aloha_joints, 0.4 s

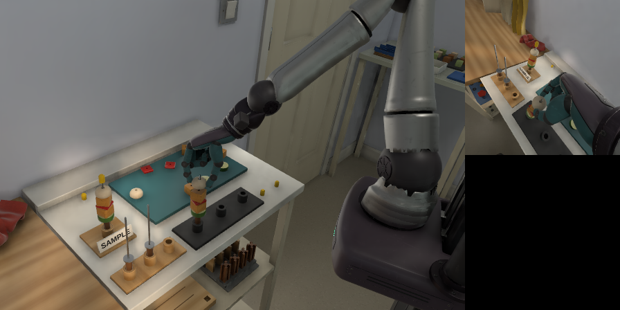R joints 56 31 64 126 -49 6 38, 474 89 163, -5 30 -95, 98 18 0, 18, tips 15 24 125, 15 68 125, 6 45 64, -10 41 58, -22 41 52. Torso joints 680. Camera 158 738 710, 29 -78 -55, -91 -40 9
[0.970, 0.540, 1.111, 2.192, -0.848, 0.111, 0.665, 0.19, 0.015, 0.024, 0.125, 0.015, 0.068, 0.125, 0.006, 0.045, 0.064, -0.010, 0.041, 0.058, -0.022, 0.041, 0.052, 0.680]

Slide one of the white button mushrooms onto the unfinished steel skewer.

[0.870, 0.527, 0.982, 2.202, -0.863, 0.037, 0.683, 0.23, 0.015, 0.020, 0.125, 0.015, 0.072, 0.125, 0.006, 0.045, 0.064, -0.010, 0.041, 0.058, -0.021, 0.041, 0.052, 0.680]
